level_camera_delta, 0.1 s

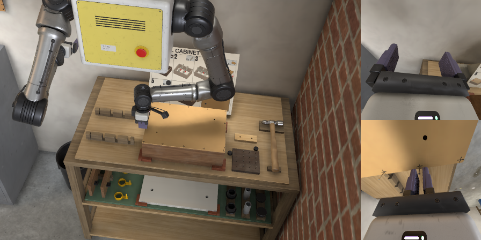R -95 1269 1166, 0 100 0, -11 0 -99, 12. L -450 1025 1415, 7 22 97, 99 8 -9, 94. Base. Camera 1416, 4 73 69, 100 -5 0

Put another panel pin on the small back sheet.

R503479499 L500500500 B500500500
